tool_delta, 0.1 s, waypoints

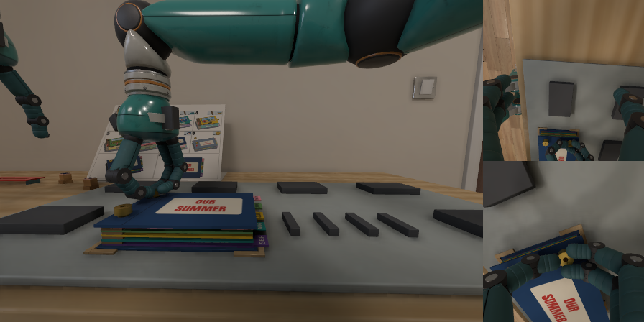R -133 82 260, 0 100 0, 33 0 94, 2, tips 0 -12 129, 12 11 131, -12 4 127. L -354 -25 236, 0 100 -1, 1 1 100, 124, tips 0 71 146, 12 -70 147, -12 -70 146. Base. Head 1 6. Camera 119, 0 10 99, 100 0 0

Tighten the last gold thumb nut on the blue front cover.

R500501500500500500498t500502499i500499499m500500500 L500500499500500500499t500500500i500501500m500500500 B500500500 E501500
